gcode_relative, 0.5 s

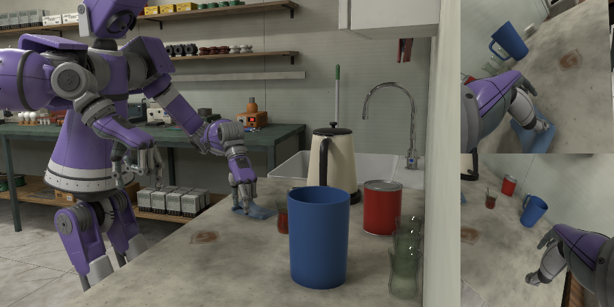R 390 -371 205, 0 0 -100, 98 20 0, 41, tips 15 8 124, 15 85 125, 7 43 74, -10 40 66. L 425 35 33, -1 0 -100, -71 71 0, 42, tips 15 -8 124, 15 -85 126, 7 -43 74, -10 -40 66. Camera 888 -1010 415, -42 89 -20, 91 42 -4

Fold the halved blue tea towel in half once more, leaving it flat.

T1 G91 G1 X0.0 Y0.0 Z0.0 A0.0 B0.0 C0.0 S41.1
T2 G91 G1 X0.9 Y6.7 Z29.8 A0.0 B0.0 C0.0 S40.6
T2 M100 (thumb) -0.1 -1.0 0.0
